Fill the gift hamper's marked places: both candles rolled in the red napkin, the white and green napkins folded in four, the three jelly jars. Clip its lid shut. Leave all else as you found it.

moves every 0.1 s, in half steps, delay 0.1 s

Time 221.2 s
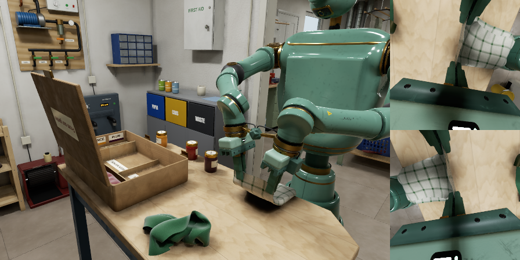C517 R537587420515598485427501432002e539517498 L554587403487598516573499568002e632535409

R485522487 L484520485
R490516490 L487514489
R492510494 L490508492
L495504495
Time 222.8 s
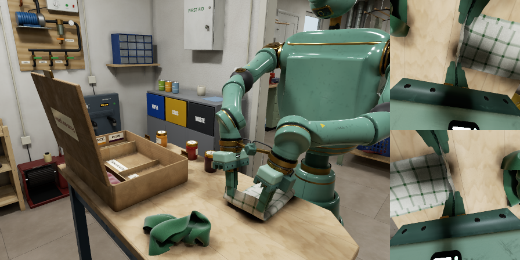C517 R530596413503597475427485434002e546522495 L547596396476597506573514567002e630537412

R490510492494500508505 L492510492492500508520
R490506490492500508500 L490506490492500508500
R487502489490500510508 L487502489490500510514
R485498487490500510500e494494501 L485498487490500512500
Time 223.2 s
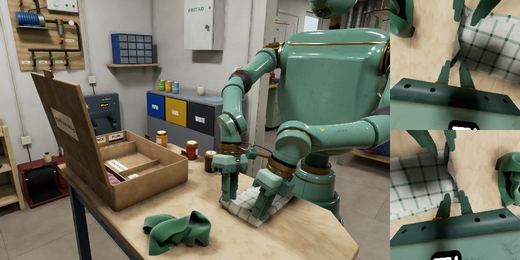C517 R528599411497595469428477435022e545523495 L544599394470595500572523566022e631539413

R484492485490500510500e496490499 L484492485490500512500
R487480487492500508500 L485482487494500508500
R490468492 L490468492
R498450498500500500500 L498450500500500500500
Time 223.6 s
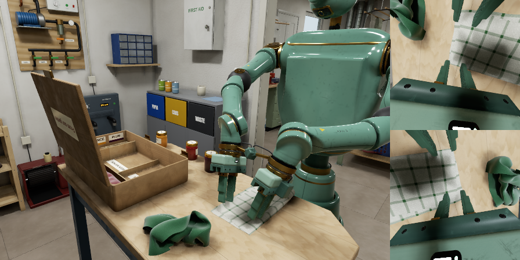C517 R525597408490592463430467437026e544522496 L541597391463593494570532564026e632539412

R505442505505500497503 L510440506503500497504
R515458511507500496500 L520456508
R518484516508500498493 L530478508500500500500
R524498523510502500500 L543492511499500504500
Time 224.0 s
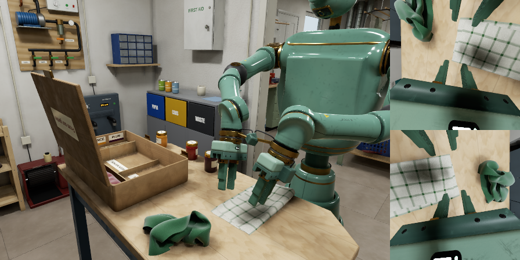C517 R525587409491593465430469436029e540516497 L542587391464593495570531565030e633537409

R529498528512502499496 L554492512497500505500
R536496533515502501500 L565488514497502507500
R538494534516504500497 L571486517497502507505
R539496538516504500500e494478501 L575488516497502507500
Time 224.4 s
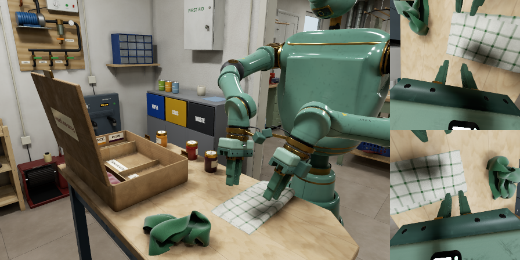C517 R532587415490596474429475434014e537513499 L555584394459591493569536563030e651542403

R539498538516502500496e496478499 L574490518497500507500
R539500538516502500500 L571494523497500507500
R541502536516502498500 L568500528497502507500
R540504534514502497500 L562506531494502508500
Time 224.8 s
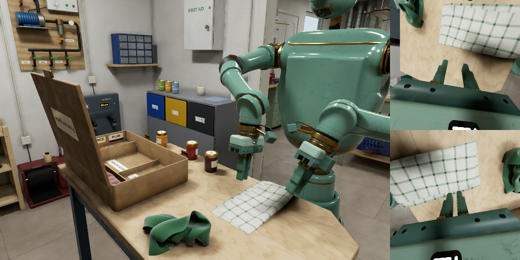C517 R540587423489598485427482434011e536509499 L570583399454588490567541562035e668544400

R540508534511502495500 L560512538492500510505
R538510534509500496500 L555518543490500510500
R538514534507500494497 L553524545490500510508
R538516532507500494500 L552526548490500510500
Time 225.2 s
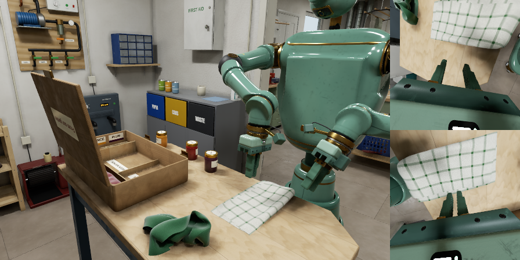C517 R547588429491599492426488433011e536509500 L580585405449585486564549559040e679546402

R540518530506500492497 L549528546490500510503
R540518530505500493500 L549528546490500512500
R540518530505500495495 L550526548490500512503
R535516529505500495500 L547522547490500510500
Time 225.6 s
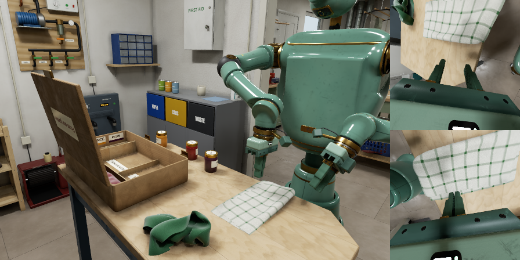C517 R556593436496600496426495433000e535510502 L592591416441578479559559555049e695550408

R532514526505500495500 L542520540492500508500
R525512521505500495500e500500500 L534516531494500508500
R520510516 L526512523495500505500
R512506508 L515508513
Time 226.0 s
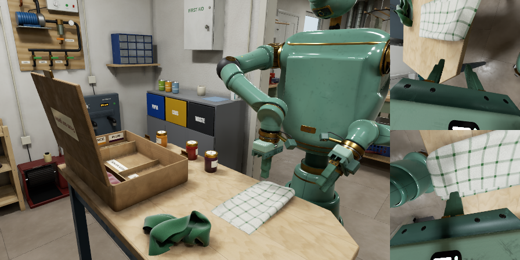C517 R562595441499600500426499433000e534511502 L599595423437574475556565552049e702551412

L505502505500500500504
hold
hold
R500498502 L500500500500500500497
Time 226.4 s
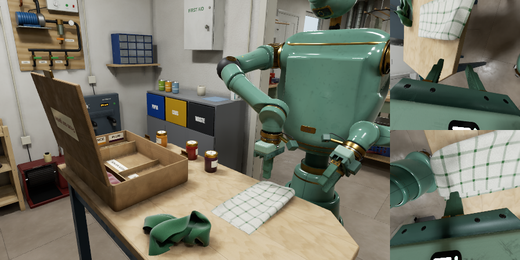C517 R563596442500600500426500433000e535511502 L601596425436573474555566551053e704551414

hold
hold
hold
R495502503
R489506507 L500498502
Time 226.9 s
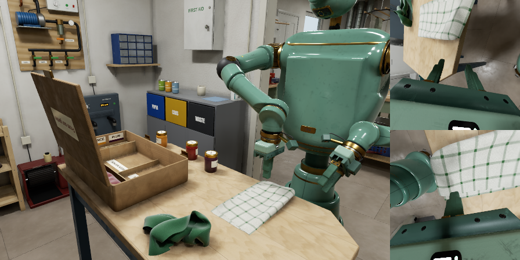C517 R563596442500600500426500433000e535511502 L601596425436573474555566551050e704551414

R486512511
R487514513
R485516516500498498500
R485520514
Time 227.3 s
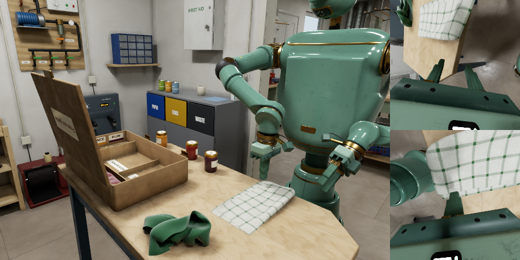C517 R561598444500600500426500433000e533512504 L601596425436573474555566551050e704551414

R486522511
R488520509
R491516506
R497514503
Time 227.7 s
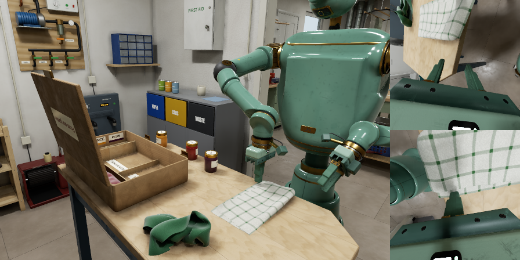C517 R557603446501600500427500432000e532515506 L601596425436573474555566551050e704551414

R498508502
hold
hold
hold
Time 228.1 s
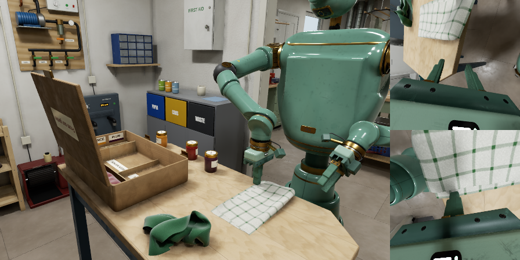C517 R557605447501600500427500432000e532517507 L601596425436573474555566551050e704551414

hold
R502500500
R502502500
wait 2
R500502500
hold
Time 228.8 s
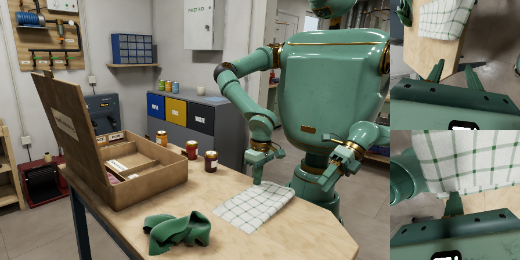C517 R557605447501600500427500432000e532517507 L601596425436573474555566551050e704551414

R500502502
hold
R503502503
R505502505
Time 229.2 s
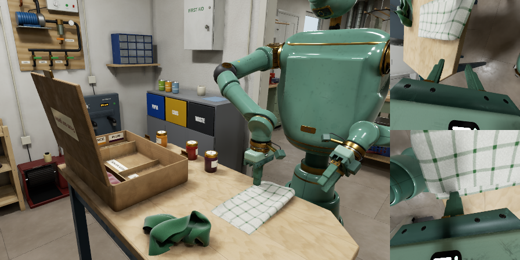C517 R557606447501600500427500432000e532517507 L601596425436573474555566551050e704551414

R505502505
R505502505
R505502505
R506502507
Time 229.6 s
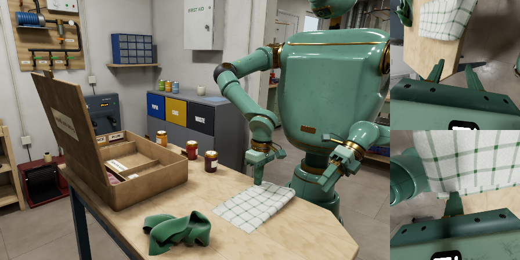C517 R558606448501600500426500432000e532517507 L601596425436573474555566551050e704551414

R506500507
R505500505
R505502505
hold
